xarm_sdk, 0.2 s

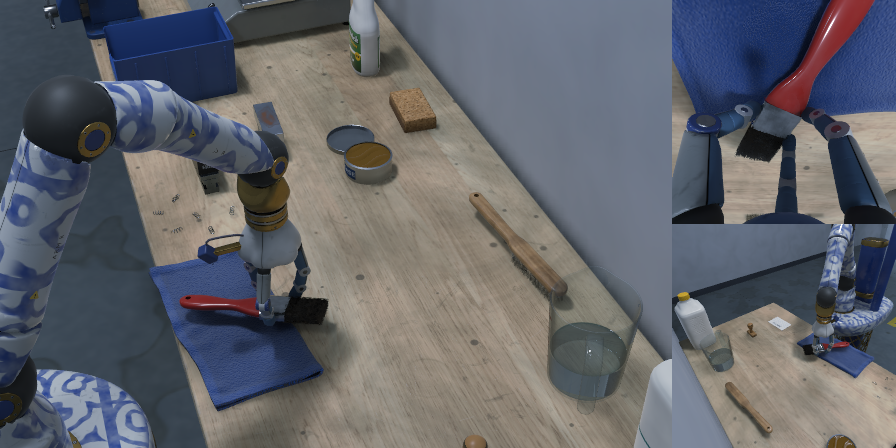R 448 180 52, 0 -1 -100, 47 88 -1, 50, tips 0 -38 147, 21 20 154, -23 22 153. Camera 227 -908 1074, 22 75 -63, 95 -31 -4
arm.set_servo_cartesian([447.7, 180.3, 51.5, -179.7, 0.1, 151.9])
arm.set_gripper_position(298)
arm.move_thumb(0.0, -38.3, 147.3)
arm.move_index(21.0, 20.3, 153.6)
arm.move_middle(-22.8, 21.6, 153.5)

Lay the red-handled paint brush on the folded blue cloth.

arm.set_servo_cartesian([440.5, 178.0, 54.3, -179.7, 0.1, 143.9])
arm.set_gripper_position(209)
arm.move_thumb(0.0, -7.7, 136.3)
arm.move_index(12.0, 1.6, 149.1)
arm.move_middle(-12.6, 2.2, 148.7)
